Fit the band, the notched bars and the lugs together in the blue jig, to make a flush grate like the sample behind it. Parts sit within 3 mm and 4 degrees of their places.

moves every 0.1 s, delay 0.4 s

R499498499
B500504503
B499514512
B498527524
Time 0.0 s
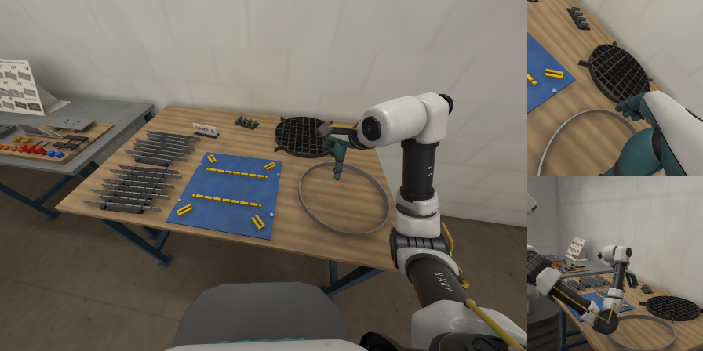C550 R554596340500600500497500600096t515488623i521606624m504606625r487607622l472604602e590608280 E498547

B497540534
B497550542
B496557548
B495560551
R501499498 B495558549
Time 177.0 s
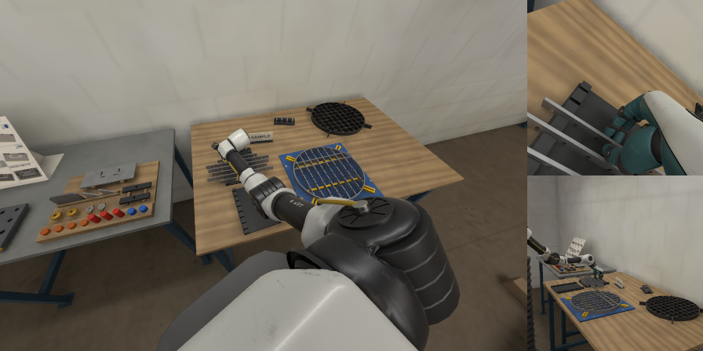C554 R470670407500600500475500597005t515536625i524556626m507555626r490540566l478539560e508613310 E462552

Rt501511496i498492497m500492497r500500497l500500497
Rt501514495i497491497m499492497l501500497
Rr500500497
R500497498i498492497r500500497l501501498
R500493498t502513495l500500498
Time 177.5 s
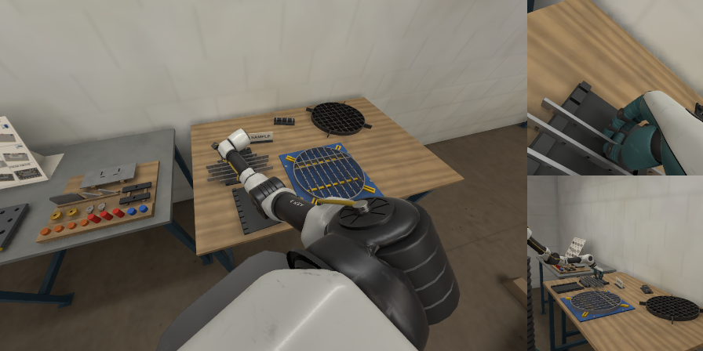C554 R470671407500600500475500597000t515538624i524553626m506554625r490540565l478540558e508613310 E462552

R500486498m500493496r500500497l500500498
R501477498r500500497l500500498
R503471498
R510471499r500501498l500501498
R520474501
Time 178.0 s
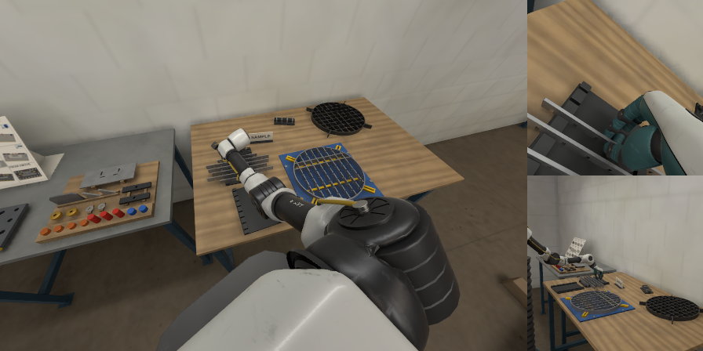C554 R470669406500600500475500597000t515539624i523553626m506553626r491540560l479540555e508613309 E462552

R535483502501500500500
R548491502r499501499l500501499
R556496502501499500500
R559496502
R559497502501499500500i499493497r500502499
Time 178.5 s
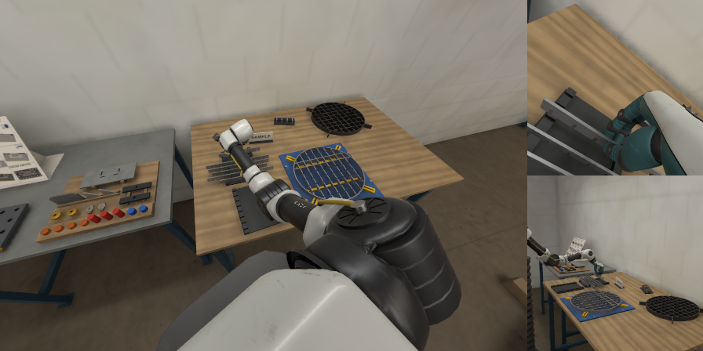C554 R480658407500600501475499597000t515538624i523553626m506553625r491541557l479541552e515616309 E462552

R558498501
R559498501501499500500
R559497502
R560497502
R558497502501499501500
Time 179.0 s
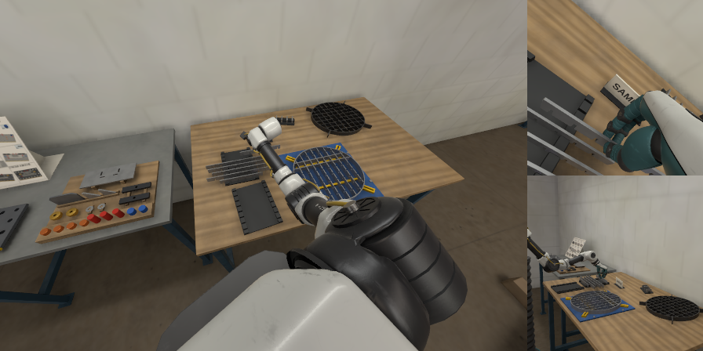C554 R506657408500600502474498597000t515538624i524553625m506553625r490543556l478542551e540620309 E462552

R558498502
R559498502
R560498502501500500500
R560497502
R558497502501499500500
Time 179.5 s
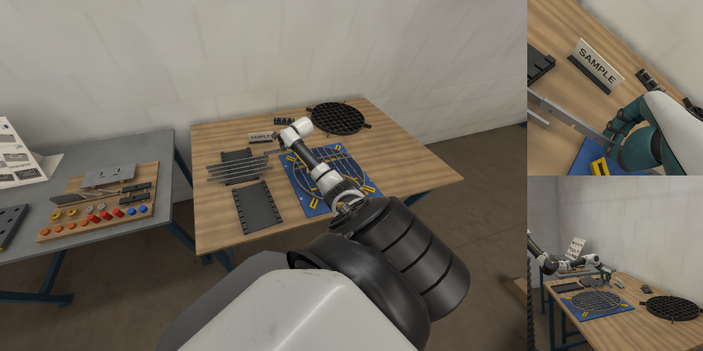C554 R535657410499600503472496596000t515538624i524553625m506553625r490543556l478542551e567613308 E462552

R555497501501499500500
R546498501
R535498500501500500500
R520502500
R509506499
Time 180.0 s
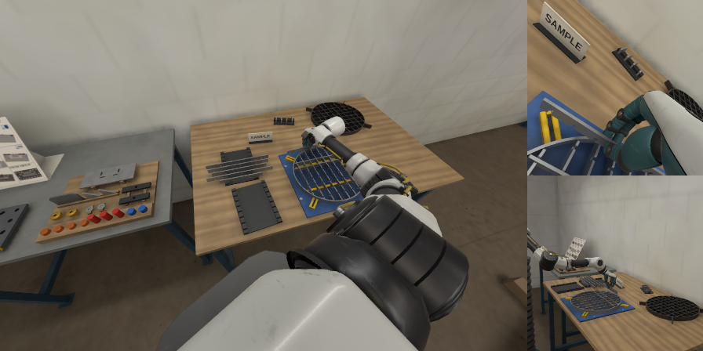C554 R566657412498600505471495596000t515538624i524553625m506553625r490543556l478542551e586598308 E462552

R501509499
R499509498
R498506498
hold
hold
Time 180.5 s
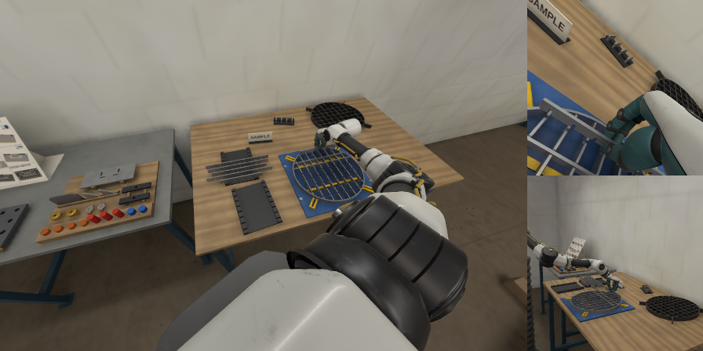C554 R574660413498600506471494596000t515538624i524553625m506553625r490543556l478542551e588595308 E462552

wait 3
R498497498
hold
R498497498
hold
hold
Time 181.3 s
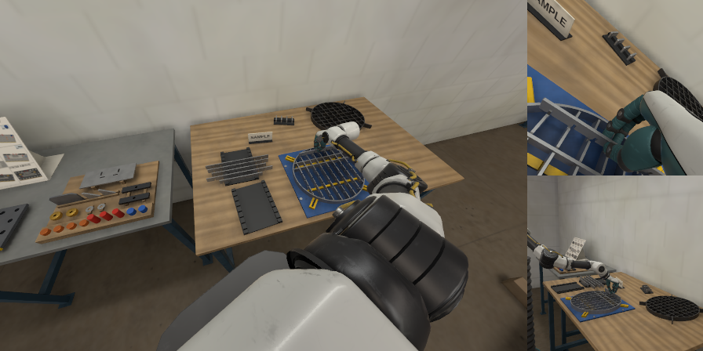C554 R574662412498600505471494596000t515538624i524553625m506553625r490543556l478542551e586597308 E462552

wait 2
R499498499499501500500
R499499500498501499500
R498500501498501499500
R499501500498501499500
R499500499
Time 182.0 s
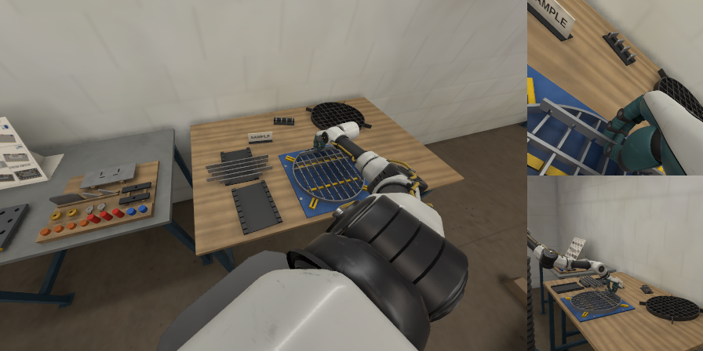C554 R574662412498600505472495596000t515538624i524553625m506553625r490543556l478542551e586597308 E462552

R499501499
R499502499
R499504498
R499505498
R499506498
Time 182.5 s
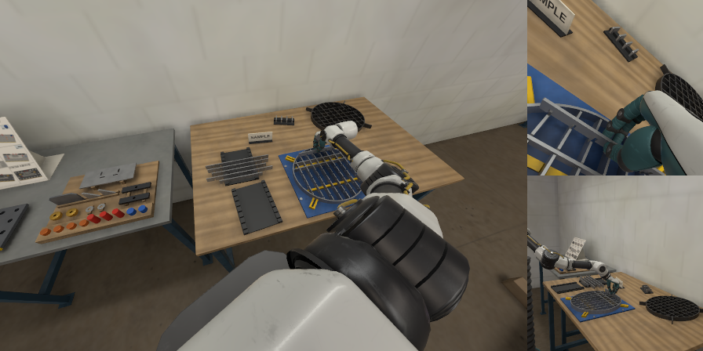C554 R573664413499600502473498596000t515538624i524553625m506553625r490543556l478542551e583599309 E462552

R499507498
R499506499
R499505499
R499503498
R499502498
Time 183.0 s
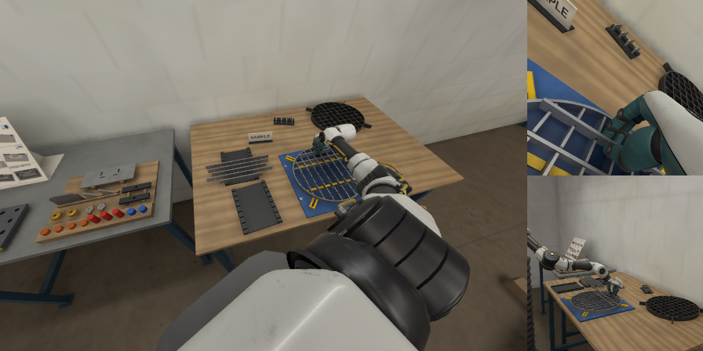C554 R573668413499600502473498596000t515539624i524553625m507553625r490543556l478542551e580601310 E462552

Rt502514495i498494498
hold
hold
Rt501507498i499497499m499496499
Rt500499500i501500500m500499500
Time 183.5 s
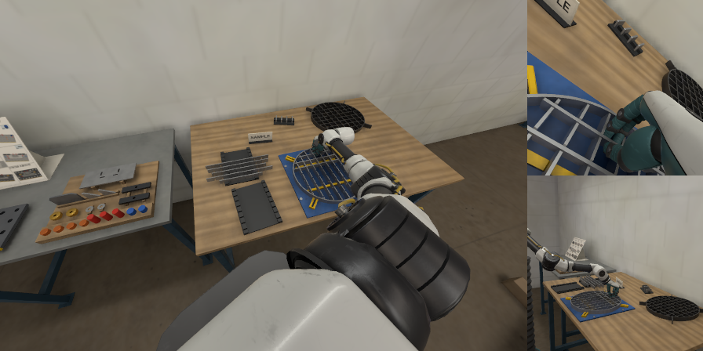C554 R573670413499600502473498596000t515539624i524553626m507553625r490543556l478542551e578603311 E462552

Rt500498500i500502500m500502500
R499499498t500496500i500505500m500504499
Rt500495500i501510501m500507500r500499502l500499501
Rt500496500i500506500m500506500r500497503l500500503
Rt500499500m500503500r500498506l500499504
Ri499500499r500499504
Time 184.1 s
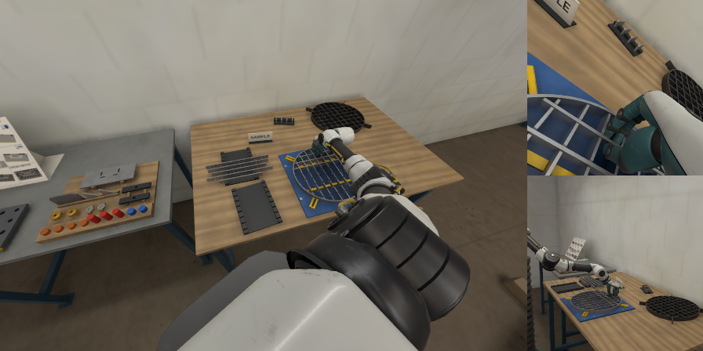C554 R573671413499600502473498596006t515535624i524556626m506556625r490543556l478542551e578603311 E462552

Rl501497504
Ri500499500r500500502l501498503
Rr500500502l501499503
Rr500500502
Rr500500502
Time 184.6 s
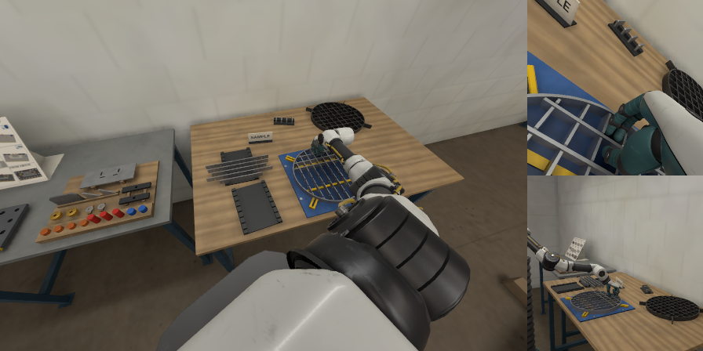C554 R573671413499600502473498596013t515533624i524561625m506560625r490540562l478540556e578603311 E462552

R499497498r500500502l500500501
R500492498
R499486499
R497480499
R493478497
R483480496
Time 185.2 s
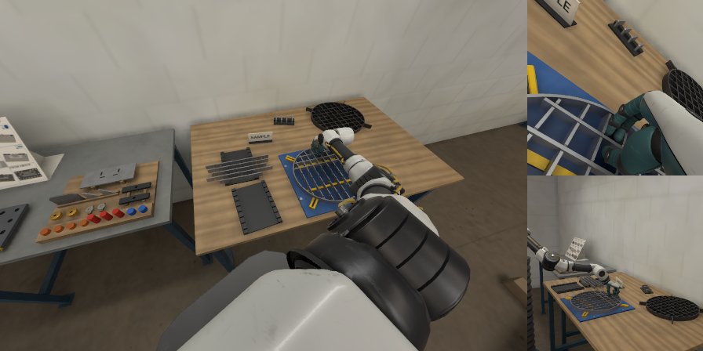C554 R574670413499600502473498596012t515533624i524560625m506560625r490540565l479539559e579602310 E462552

R470486494
R456492493500501500500
R446496492
R440498492
R440498492499500500500
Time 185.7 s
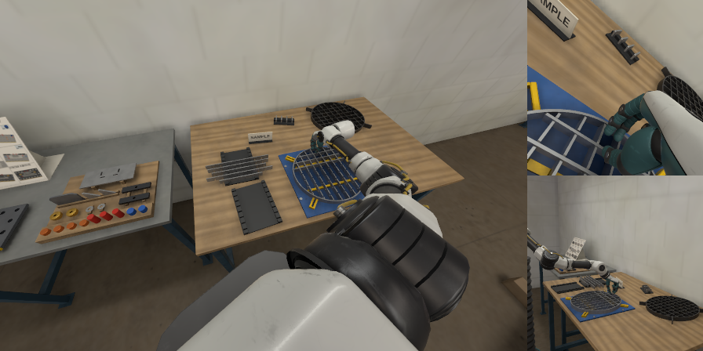C554 R567662412499600502473497596012t515533624i524560625m506560625r490540566l479539560e583600309 E462552

R440498492
R440498492
R440498491
R440498491
R441498491500501500500
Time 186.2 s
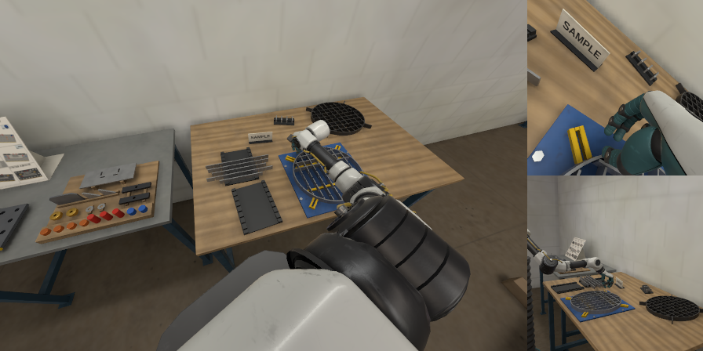C554 R537661408500600501474499597012t515533624i524560625m506560625r490540566l479539560e570612307 E462552

R440499491499501500500
R440499491
R441498492
R441498492
R441498491
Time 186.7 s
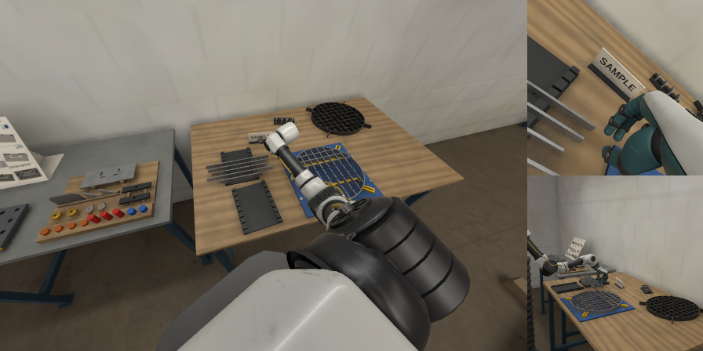C554 R510661405500600501475499597012t515533624i524560625m506560625r490540566l479539560e546622306 E462552

R445499491
R451501492500501500500
R464504494
R476506496
R490504498
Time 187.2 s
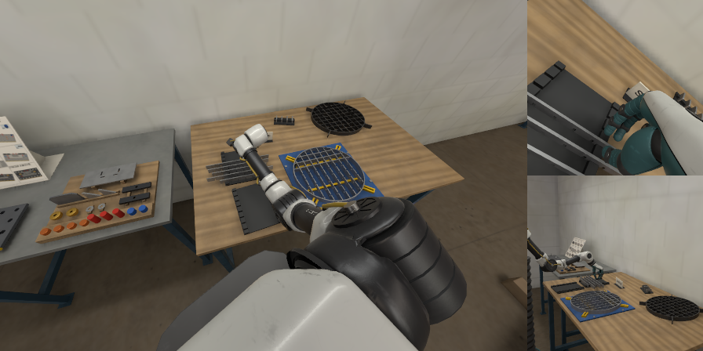C554 R482661401500600500475500597012t515533624i524560625m506560625r490540566l479539560e520622304 E462552

R497501498
hold
hold
hold
hold
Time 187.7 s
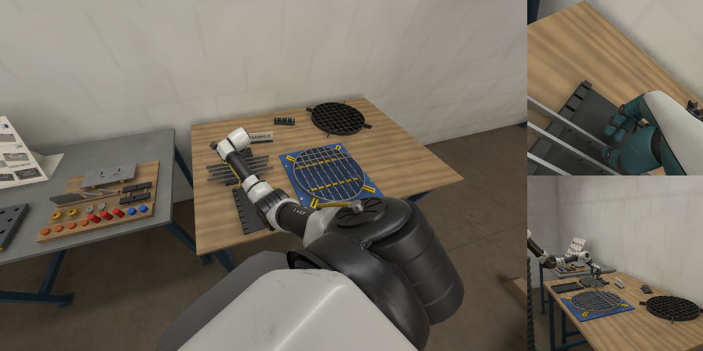C554 R471664400500600500476500597012t515533624i524560625m506560625r490540566l479539560e512620304 E462552

hold
hold
R501498499
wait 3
R500502499
R500505499
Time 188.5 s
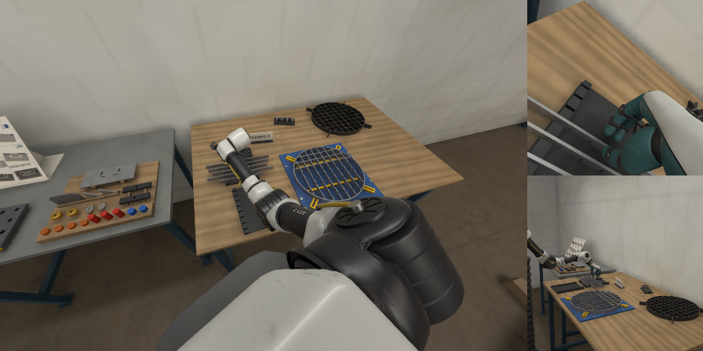C554 R471664400500600500476500597012t515533624i524560625m506560625r490540566l479539560e512620304 E462552

R500510499
R499512499
R499511498
R500508498
R500504498
hold
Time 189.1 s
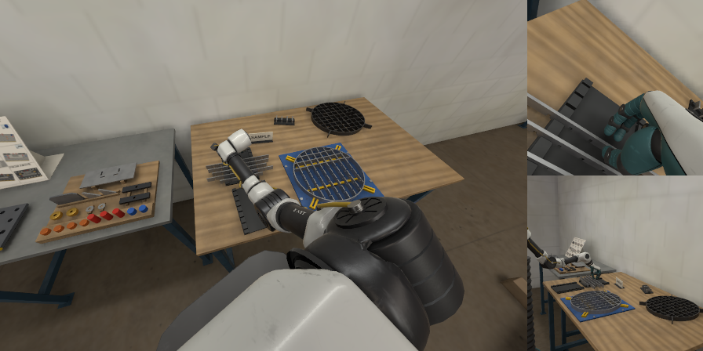C554 R471667400500600500476500597012t515533624i524560625m506560625r490540566l479539560e512620304 E462552

hold
R500498499t500505500i500495500m500495500
hold
Rt500505500i500494500m500495500
Rt500504500i500494500m500495500
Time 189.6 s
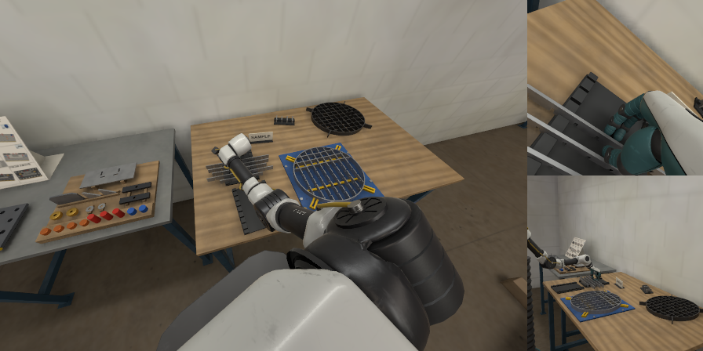C554 R471671400500600500476500597012t515534624i524560625m506560625r490540566l479539560e511620304 E462552

Rt500504500i500499500m500499500
Rt501505498i499497498m500498498
Rt501510496i498494497m499496497r500500498l500501498
Rt501514494i498491496m499493496r500500497l501500497
Rt501513495i498492497l501500497
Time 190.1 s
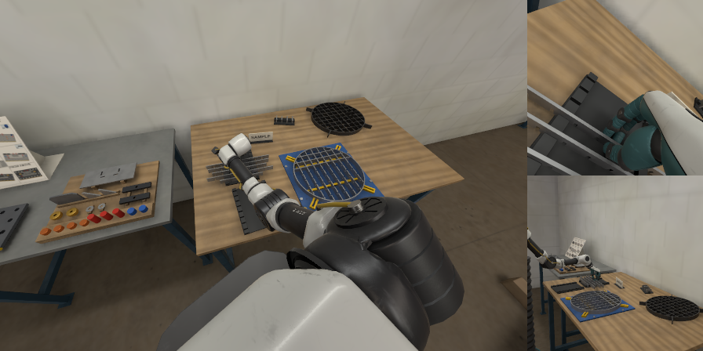C554 R471671400500600500476500597001t515538625i525554627m506555626r490540566l479539560e511620304 E462552

Ri498492497r500500497l501501497
R500494498r500500497l501500497
R500489498l500500498
R500481499r500500497l500500498
R500475499
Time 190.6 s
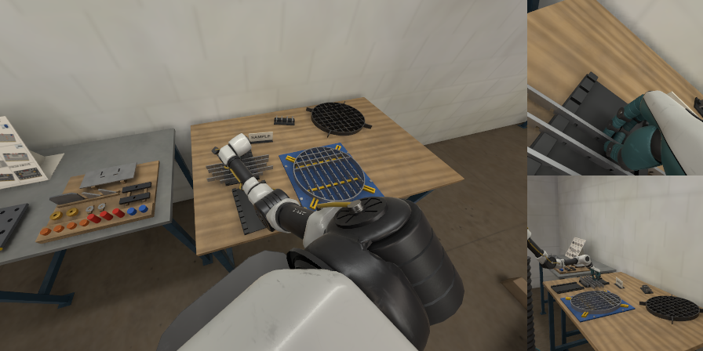C554 R471671400500600500476500597000t515540624i524554626m506555625r490540562l479539556e512620303 E462552

R505471500500499500500r500501497l500501498
R513472501500497500500
R526478505500495500500
R539487507501493500500r499501499l500501499
R549494510501492500500
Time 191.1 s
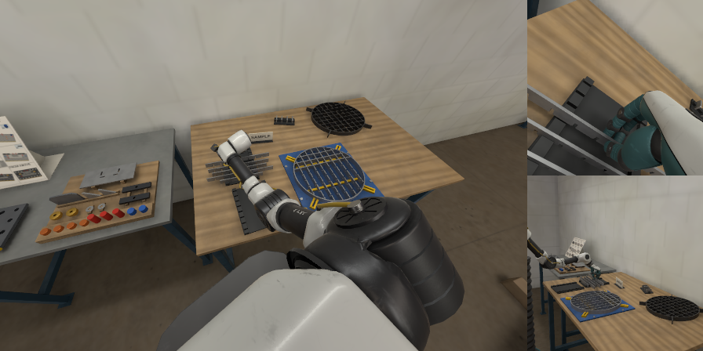C554 R471664400500600500476500597000t515540624i524554626m506555625r491540558l479540553e512620304 E462552

R555497511501491501500
R557497512501491501500r500502499
R557497511501491501500
R556497511501491500500
R556497511501490500500
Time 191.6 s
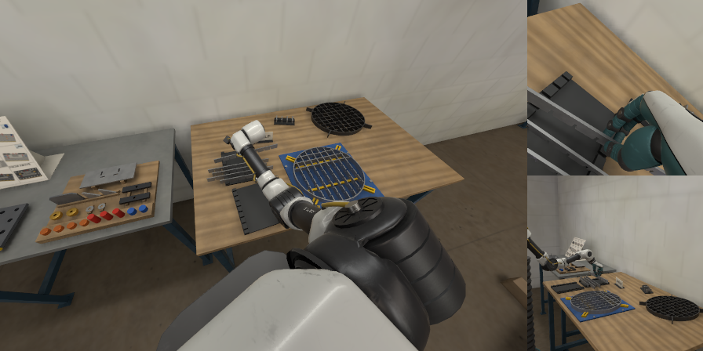C554 R488658404499600501466499594000t515540624i524554625m506555625r490542556l478541551e530621308 E462552

R557497511502490501500
R558497511502491501500
R555497511501491501500
R550497510501492501500
R540496508501493501500
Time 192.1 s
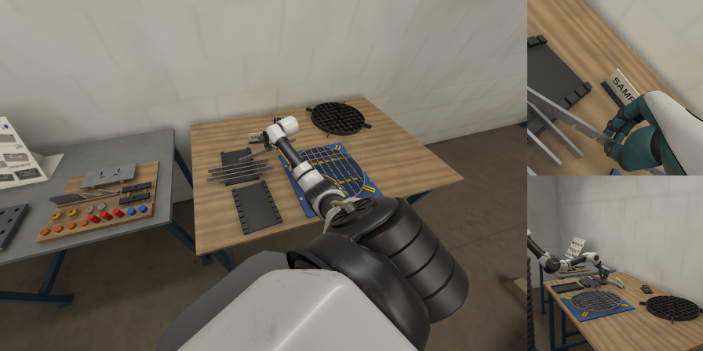C554 R516658410498600503450497587000t515540624i524554625m506555625r490543556l478541551e556614312 E462552

R528497504501496500500
R515497501
R506497499500499499500
hold
hold
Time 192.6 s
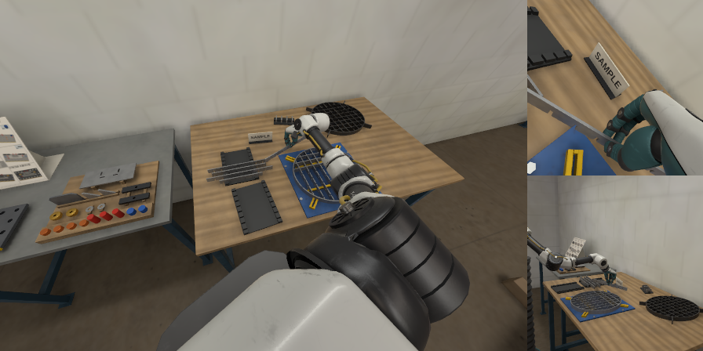C554 R540658416496600504439494579000t515540624i524554625m506555625r490543556l478541551e568604316 E462552

hold
B500501499
B501505491
B503512476
B505520460
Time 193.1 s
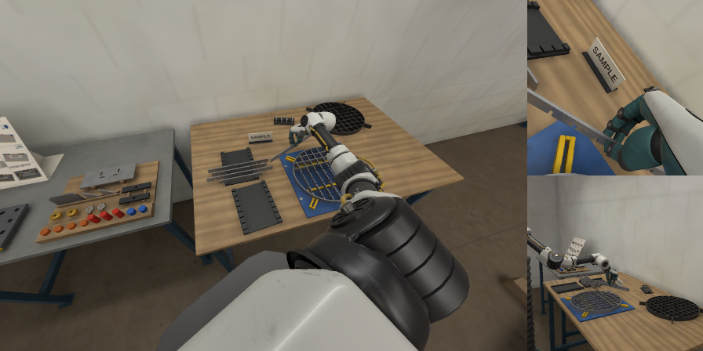C554 R543658416497600504438495578000t515540624i524554625m506555625r490543556l478541551e568603316 E462552

B506527447
B507533438
B509536432
B509535433
B508532438
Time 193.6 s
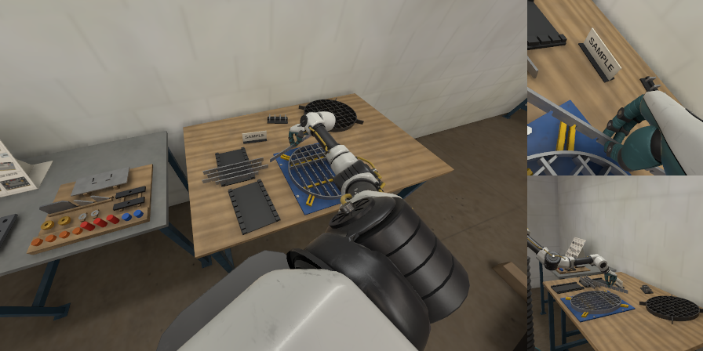C554 R542658415497600504438495578000t515540624i524554625m506555625r490543556l478541551e568604313 E462552

B507528446
B505521458
B503512475
hold
hold
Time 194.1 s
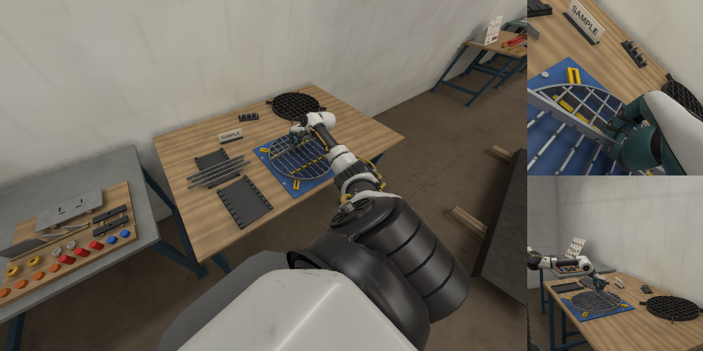C554 R544657416497600504438495578000t515540624i524554625m506555625r490543556l478541551e569603316 E462552

hold
hold
hold
hold
hold
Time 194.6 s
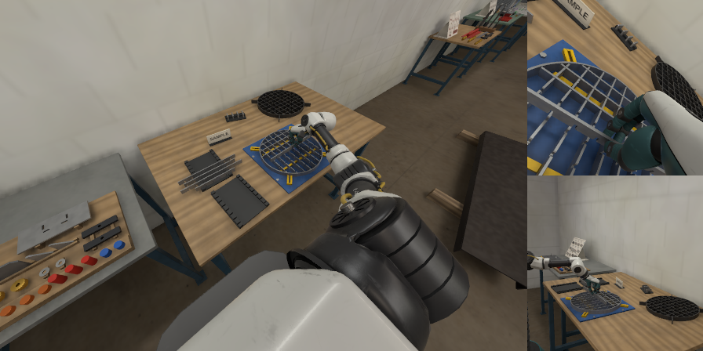C554 R544658416497600504438495578000t515540624i524554625m506555625r490543556l478541551e568603317 E462552

Ri498492497m500494498
hold
hold
hold
R499501498500501500500
